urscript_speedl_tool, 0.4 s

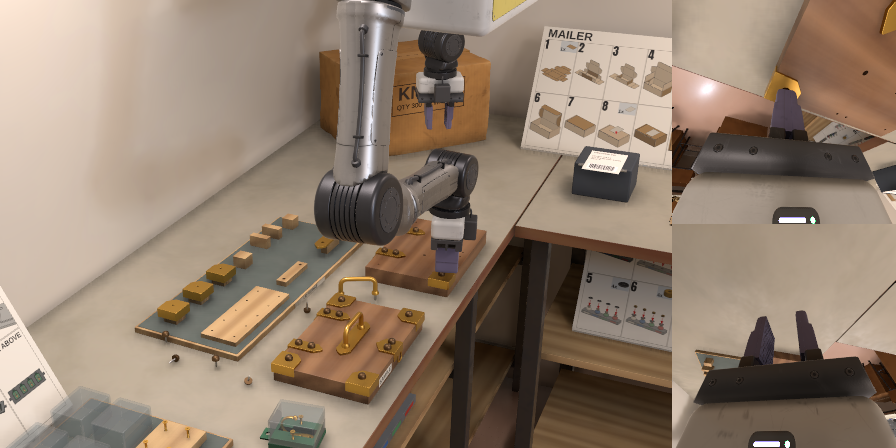R 214 701 1992, 0 100 0, 100 0 4, 30. L 187 795 1511, 0 100 0, 17 0 99, 0. Base. Camera 1648, 0 43 90, 100 1 0

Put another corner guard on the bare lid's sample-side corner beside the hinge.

speedl(in_tool([0.000, 0.000, 0.000, 0.00, 0.00, 0.00]), a=5) # right
rq_move(174) # right
speedl(in_tool([0.094, -0.012, -0.051, 0.00, 0.01, -0.68]), a=5) # left
rq_move(146) # left
set_base([0.000, 0.000, 0.000])
